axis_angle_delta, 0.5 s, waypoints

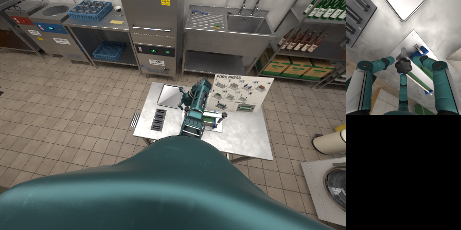R 556 -14 145, 0 1 -100, 26 -97 -1, 49, tips 0 -32 152, 28 16 153, -28 16 153. Base. Camera 94 11 865, 47 8 -88, 17 -99 0

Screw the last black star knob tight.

position: 0.0 0.0 0.0; rotation: -0.25 0.11 -0.96 0.2; gripper: 3.8; thumb: 0.0 0.5 0.0; index: -0.5 -0.3 0.0; middle: 0.5 -0.3 0.0
base: 0.0 0.0 0.0
